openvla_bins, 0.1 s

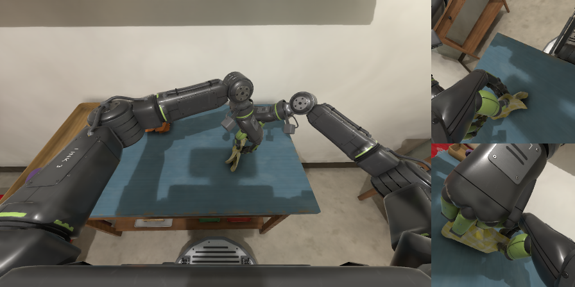R 120 -45 630, -21 55 81, -91 -41 4, 0, tips 16 41 123, 24 56 125, 6 55 125, -10 43 56, -22 42 51. L 86 15 559, -29 50 81, -89 -45 -4, 1, tips 16 -42 123, 23 -57 124, 6 -58 125, -10 -43 56, -22 -42 51. Base. Head 0 51. Camera 1333, 0 -62 -78

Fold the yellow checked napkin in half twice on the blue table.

121 125 128 126 130 126 0 128 128 128 128 128 128 128 128 128 128 128 128 128 128 128 121 125 128 127 130 127 0 128 128 128 128 128 128 128 128 128 128 128 128 128 128 128 128 128 128 128 128
